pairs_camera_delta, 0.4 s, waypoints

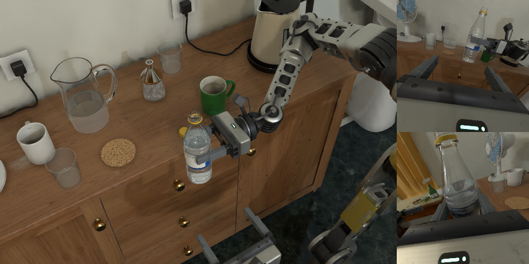R -10 41 1044, -89 37 -28, -46 -62 63, 59. L 59 204 957, -51 -65 56, 86 -42 30, 110. Camera 1008, -4 -63 -77

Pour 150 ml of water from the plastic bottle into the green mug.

R: position x=+7 y=-51 z=+62 rotation rx=-4.4 ry=+12.0 rz=+12.9 grip=-6 | L: position x=+1 y=+0 z=-1 rotation rx=+0.1 ry=+0.0 rz=+0.1
